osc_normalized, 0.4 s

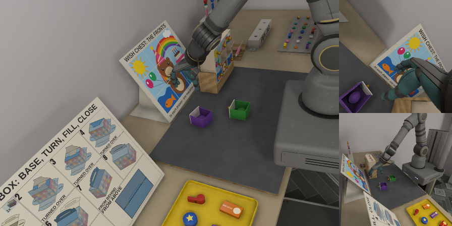R 477 -27 141, -2 -11 -99, 98 -20 0, 65, tips 12 1 105, 18 78 106, 3 78 105. Base. Camera 118 723 677, 41 -68 -61, -91 -37 -19

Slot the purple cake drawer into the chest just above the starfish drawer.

[0.017, 0.029, -0.017, -0.016, 0.007, -0.456, -0.67, 0.000, 0.000, 0.000, 0.000, 0.000, 0.000, 0.000, 0.000, 0.000, 0.000, 0.000, 0.000]
